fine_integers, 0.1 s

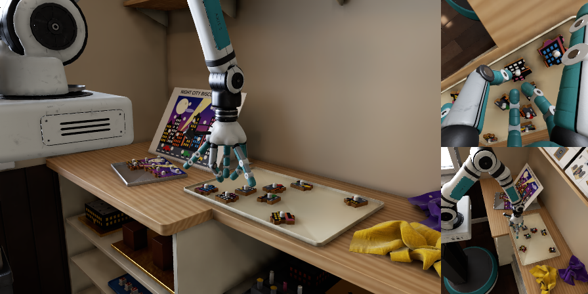R 493 61 76, 0 1 -100, 98 20 0, 24, tips 0 -20 146, 111 -36 131, 12 16 147, -12 16 147, -113 -36 129. Base. Camera -81 -649 371, 60 77 -23, 79 -62 0
49349,6121,7612,-19840,-24234,-77,2390,0,-1992,14623,11101,-3628,13086,1160,1623,14654,-1177,1614,14654,-11275,-3634,12892,0,0,0

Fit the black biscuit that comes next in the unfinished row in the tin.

50392,-697,7587,-19829,-24383,57,2395,0,-1933,14620,11296,-3699,12891,1160,1638,14651,-1195,1630,14592,-11281,-3640,12883,-4,19,-2
